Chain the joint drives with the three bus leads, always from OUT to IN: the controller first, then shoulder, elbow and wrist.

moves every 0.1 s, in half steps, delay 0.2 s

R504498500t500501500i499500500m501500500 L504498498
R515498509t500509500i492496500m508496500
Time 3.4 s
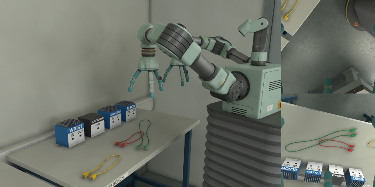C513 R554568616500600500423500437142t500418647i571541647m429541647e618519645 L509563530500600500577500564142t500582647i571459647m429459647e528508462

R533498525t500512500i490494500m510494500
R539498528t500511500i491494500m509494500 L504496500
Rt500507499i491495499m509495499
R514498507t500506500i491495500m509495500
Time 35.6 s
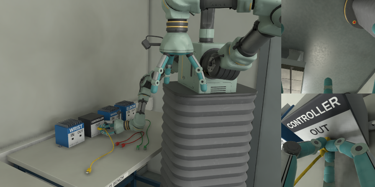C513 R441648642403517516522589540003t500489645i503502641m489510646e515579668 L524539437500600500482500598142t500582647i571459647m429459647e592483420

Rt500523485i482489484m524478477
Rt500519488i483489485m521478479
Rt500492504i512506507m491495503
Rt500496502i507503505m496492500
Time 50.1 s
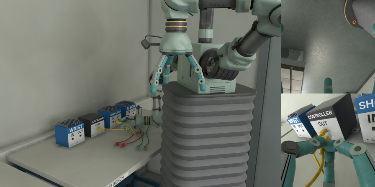C513 R471641653400503496501583556004t500486646i501501641m489510645e532573681 L524539437500600500482500598142t500582647i571459647m429459647e592483421

R487526547478520493500
R487520528
R491510515
hold
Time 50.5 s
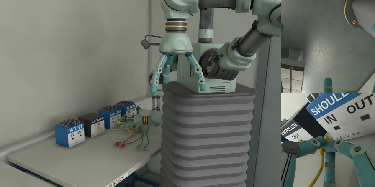C513 R470646668402511514515592535004t500487646i501502641m490510645e530573680 L524538437500600500482500598142t500582647i571459647m429459647e592483421

hold
hold
hold
hold
R499498498
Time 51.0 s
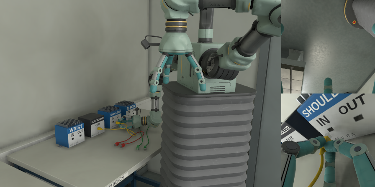C513 R468648670402512515516593534004t500487646i501502641m490510645e530573680 L524539437500600500482500598142t500582647i571459647m429459647e592483421

hold
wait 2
R498498501502506499500
R497498503506512498500
R495498503507518496500
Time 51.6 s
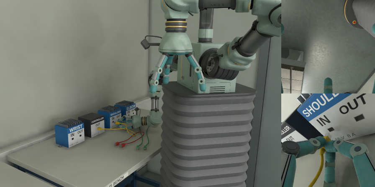C513 R468648669402512516517593534004t500487646i501502641m490510645e530574680 L524539437500600500482500598142t500582647i571459647m429459647e592483421

R495498503509518496500
R493498504
R491498506504506499500
R492498508
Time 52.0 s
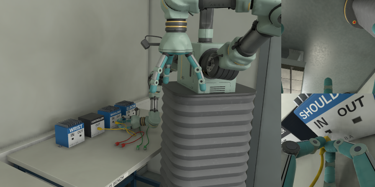C513 R467648670404513525522591536004t500487646i501502641m490511645e529574679 L524539437500600500482500598142t500582647i571459647m429459647e592483421

R490498509
R490496509
R488496509
R488496509
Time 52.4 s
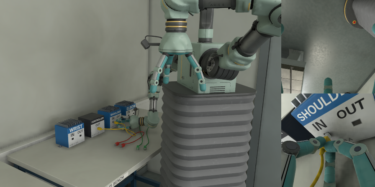C513 R466648671404513527523590537004t500487645i501501641m490510645e528574678 L524539437500600500482500598142t500582647i571459647m429459647e592483421

hold
hold
Rt500518490i489493491m519482484
Rt500517489i495495496m516483484
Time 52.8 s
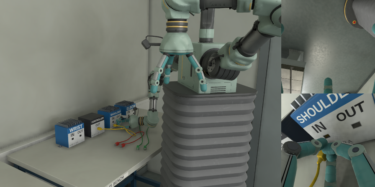C513 R464648672405513527522590537001t500490644i496499637m497510643e528574679 L524539437500600500482500598142t500582647i571459647m429459647e592483421

Rt500493504i521510518m488499507
Rt500502500i512505512m499493500
Rt500495504i521511516m488499506
Rt500498502i519511513m494500504
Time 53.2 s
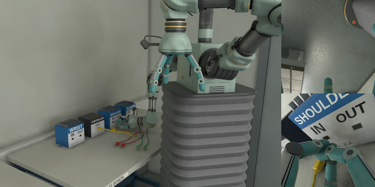C513 R464648673405513527523590537002t500492644i489494633m500506642e528574679 L524539437500600500482500598142t500582647i571459647m429459647e592483421

hold
Ri515508510
Rt500504499i509505507m502495499
R506494498t500495499i511506502m494500498
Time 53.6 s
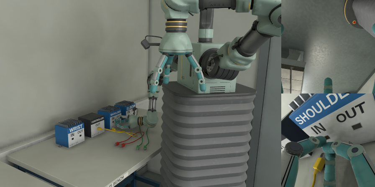C513 R464648673405513527523590537001t500488648i501501642m491509648e528574679 L524539437500600500482500598142t500582647i571459647m429459647e592483421

R511490493t500490499i511506500m491503499
R515484488506500498500t500491500i509505500
R518478481515502494500
R517476477528504487500
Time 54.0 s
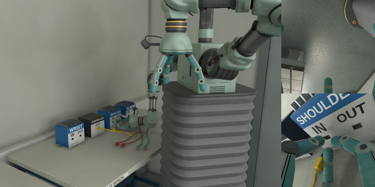C513 R465647672405513527523590537017t500483646i514508646m486508646e528574679 L524539437500600500482500598142t500582647i571459647m429459647e592483421

R516476473539508482500
R513478470546510478500
R510480466547512475500
R505482464544514472500
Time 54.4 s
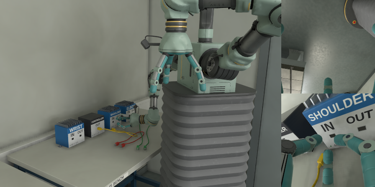C513 R467644668406516532531581550023t500480647i517510647m483510647e529572680 L524539437500600500482500598142t500582647i571459647m429459647e592483421

R501482463541514469500
R496484462538516465500
R494488460536516462500
R490492461535518458500e462516473
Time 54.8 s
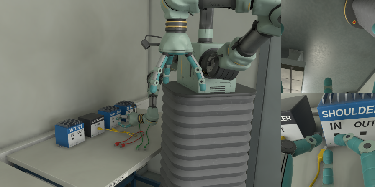C513 R468641662413521544547559565023t500480647i517510647m483510647e527573679 L524539437500600500482500598142t500582647i571459647m429459647e592483421

R488496462532518455500e454516466
R484500463529516451500e449514464
R483506465525516446500
R480510472524516442500
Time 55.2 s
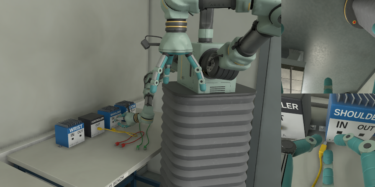C513 R466641656425532558566531569023t500480647i517510647m483510647e522575675 L524539437500600500482500598142t500582647i571459647m429459647e592483421

R482514478521516439500
R484516486520514435500
R487516491517512431500
R491512496516510436500
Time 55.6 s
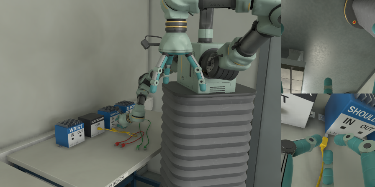C513 R464643652444545569577497564024t500480647i517510647m483510647e513577668 L524539437500600500482500598142t500582647i571459647m429459647e592483421

R493508498513506445500e457490470
R498502499508504461500
R500500500
hold
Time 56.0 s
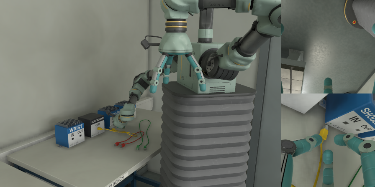C513 R462646651467555577573464558024t500480647i517510647m483510647e505577662 L524539437500600500482500598142t500582647i571459647m429459647e593483421

hold
hold
hold
hold
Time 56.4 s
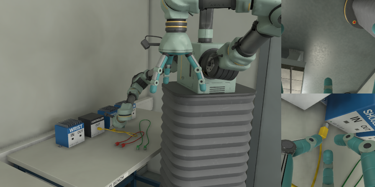C513 R462646651470556577571459557024t500480647i517510647m483510647e503576661 L524539437500600500482500598142t500582647i571459647m429459647e593483421

R501498504
hold
hold
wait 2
R498504515500498500500
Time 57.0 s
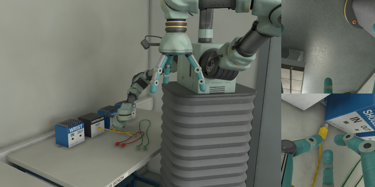C513 R462646652470556577571459557024t500480647i517510647m483510647e503576661 L524539437500600500482500598142t500582647i571459647m429459647e593483421

R492512531500496500500
R489522544500494500500
R487530545500492500500
R491532535500490500500
R492530527500490500500
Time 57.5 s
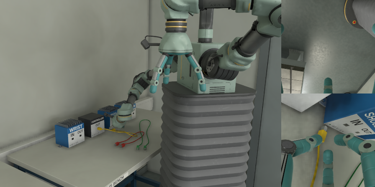C513 R461648655469556577570459558024t500480647i517510647m483510647e506577663 L524539437500600500482500598142t500582647i571459647m429459647e593483421

R498522515500490500500
R498516509
R501508504500496500500
hold
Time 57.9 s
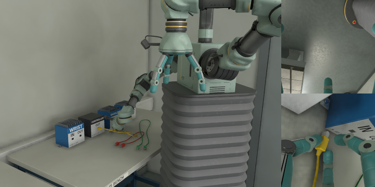C513 R459654660465556575567458562024t500480647i517510647m483510647e510579664 L524539437500600500482500598142t500582647i571459647m429459647e593483421

hold
Ri493496501m507496501
Rt500511500i492495500m510494498
Rt500513498i491495498m511493496
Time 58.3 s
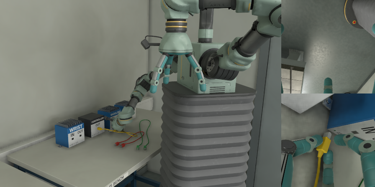C513 R459655661464556575566458563023t500481646i517510647m483510647e510580665 L524539437500600500482500598142t500582647i571459647m429459647e593483421

Rt500511498i491495497m513492493
Rm513489491
Ri493496497m512488492
Ri489494494
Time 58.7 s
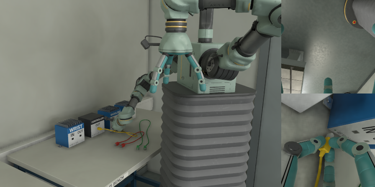C513 R459655661464556575565458563009t500487648i508505646m489510647e510580665 L524539437500600500482500598142t500582647i571459647m429459647e593483421

Ri487493492m511489493
Ri486492491
Rt500509496i486493490
hold
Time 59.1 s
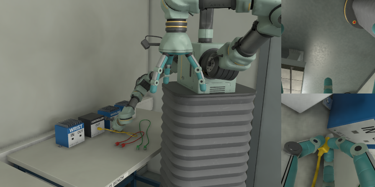C513 R459655661464556575565458563007t500486648i506503645m489508647e510580665 L524539437500600500482500598142t500582647i571459647m429459647e593483421

hold
R502498499
R502496499
R504492499
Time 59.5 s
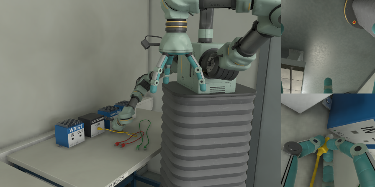C513 R459655661464556575566458563007t500485648i505503644m488507647e510580665 L524539437500600500482500598142t500582647i571459647m429459647e593483421

R506488498498500501500
R510482499490498511500
R512476499481498522500
R518470499470496535500
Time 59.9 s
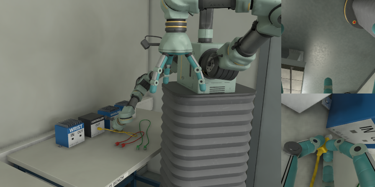C513 R459654661464556574566459563006t500485649i503502643m488507647e510579665 L524539437500600500482500598142t500582647i571459647m429459647e593483421

R523468500462496543500
R525466502459494548500e561458561
R528468503455494551500e560456557
R529470507455494551500
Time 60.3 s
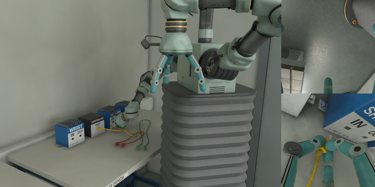C513 R462649660451560563570484570005t500485649i503502643m488507647e517575673 L524539437500600500482500598142t500582647i571459647m429459647e593483421

R531476508455496551500
R534480512455496551500
R533484516455494551500
R533492523455494551500
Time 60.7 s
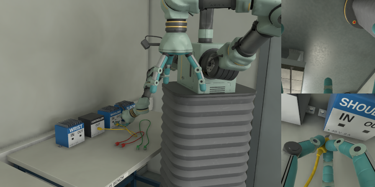C513 R466645660431556546567523571005t500485649i503502643m488507647e528567682 L524539437500600500482500598142t500582647i571459647m429459647e592483421

R526500528455494551500
R516512531453494551500
R506518531453494551500
R497522528453494551500
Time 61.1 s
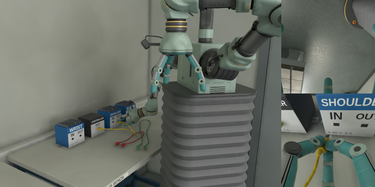C513 R470643664415543531552559562005t500485649i502502643m488507647e536563686 L524539437500600500482500598142t500582647i571459647m429459647e592483421

R491522523455496549500
R492520517460496544500
R493516512468496535500
R494510508481498522500
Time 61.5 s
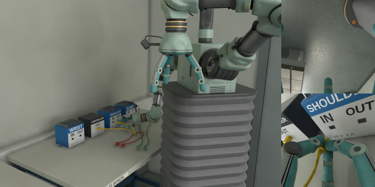C513 R469647668404522519528585544005t500485649i502502643m488507647e539569685 L524539437500600500482500598142t500582647i571459647m429459647e592483421

R495504505490500511500
hold
hold
R500498500
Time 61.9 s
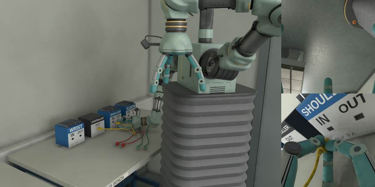C513 R468649669402512515516593534005t500485649i502502643m488507647e540576682 L524539437500600500482500598142t500582647i571459647m429459647e592483421

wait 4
R502496499
hold
hold
R502498499
hold
hold
R499496502507498502500
R496494507511496503500
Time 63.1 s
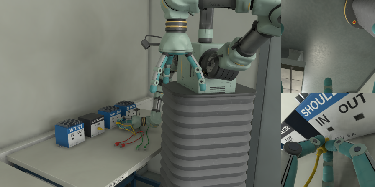C513 R468649669402512516517593534005t500485649i502502643m488507647e540576681 L524539437500600500482500598142t500582647i571459647m429459647e592483421

R490494511516494504500
R490494511516494504500
R490496511513496503500
R492496508
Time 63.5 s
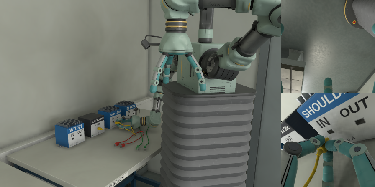C513 R466648671401509514514591540005t500485649i502502643m488507647e540577681 L524539437500600500482500598142t500582647i571459647m429459647e592483421

R491498506e489498497
R491498506
R491498506
R492498508
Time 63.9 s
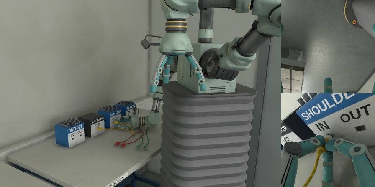C513 R465648672401508513513589544005t500485649i502502643m488507647e539577681 L524539437500600500482500598142t500582647i571459647m429459647e592483421

hold
hold
hold
R493498504
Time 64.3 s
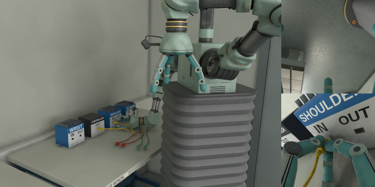C513 R464648673401508513513589544005t500485649i501501642m488507647e538577681 L524539437500600500482500598142t500582647i571459647m429459647e592483421

R491498504
R489498505
R489498505
R489498505
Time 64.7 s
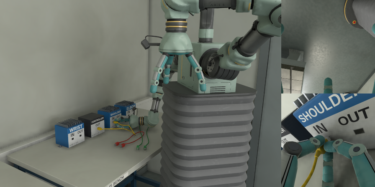C513 R463648673401508513513589544004t500485649i500501641m488507647e538577680 L524539437500600500482500598142t500582647i571459647m429459647e592483421

hold
hold
Ri506503506
Ri508504506
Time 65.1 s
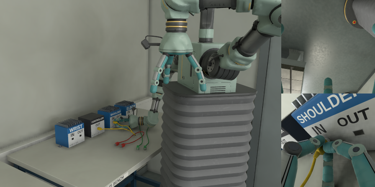C513 R463648674401508513513589544004t500485649i499500640m488507647e538577680 L524539437500600500482500598142t500582647i571459647m429459647e592483421

Ri511504507
Ri511504505m511489493
Rt500507497i502501501m509491495
R499498502t500502499i497499498m503496498
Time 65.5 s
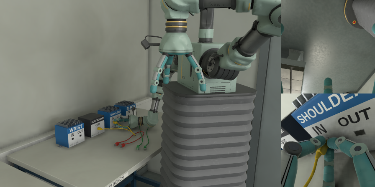C513 R462648673401508513513589544008t500486648i508504647m489508647e538577680 L524539437500600500482500598142t500582647i571459647m429459647e592483421

R501498502t500499500i495498497m499500500
R502498499t500498500i498500498m498501500
R505496497t500497500i501501500m498501500
R513496488499500496500t500496500i503502500m497502500
R524496479496502493500t500495499i508505501m494502500
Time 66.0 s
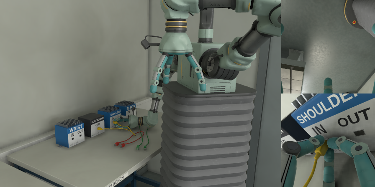C513 R462648674401508513513589544011t500484648i507504645m487510647e538577680 L524539437500600500482500598142t500582647i571459647m429459647e592483421

R527496468495504489500t500498499i508505501
R524496465495506489500t500500499m497500500
R514496474497504490500
R507496486m501498499
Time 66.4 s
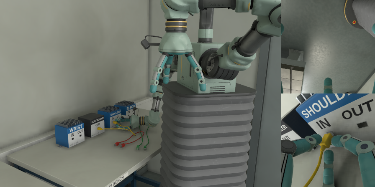C513 R466648670402513514518589542023t500480647i514508646m482511647e538576681 L524539437500600500482500598142t500582647i571459647m429459647e592483421

hold
Rt500501500m501499500
hold
Rt500504500i497498500m502499500
Rt500506500i496498500m505498500
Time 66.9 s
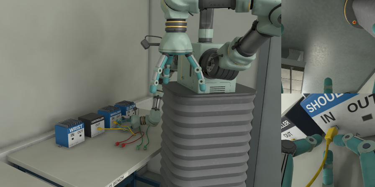C513 R467648667403516516521589541022t500481647i516509647m483510647e539574682 L524539437500600500482500598142t500582647i571459647m429459647e592483421

R500498500t500506500i496498500m505498500
Rt500506500i495497500m505497500
Ri496497500m505497500
R497498503t500502499i499499499m502499499
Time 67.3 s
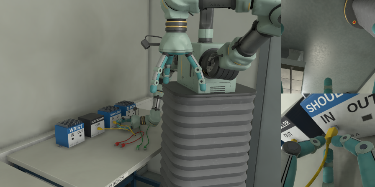C513 R467648667403516515521589541013t500487647i513507647m487508647e539574682 L524539437500600500482500598142t500582647i571459647m429459647e592483421

R491498506t500510495i488493493m513493493
R486498510t500518490i479488486m522488486
R485496512t500523487i474485481m527485481
R480496511t500519489i477486484m522488484
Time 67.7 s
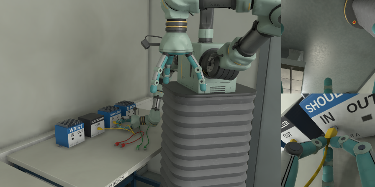C513 R466648668403516516521589541006t500490647i510506646m490505646e539574682 L524539437500600500482500598142t500582647i571459647m429459647e592483421

R476496512t500515492i483489489m517490489
R472496513t500510495i488492493m511493493
R469494516t500506498i493495497m506496497
Rt500505498i494495497m505497497
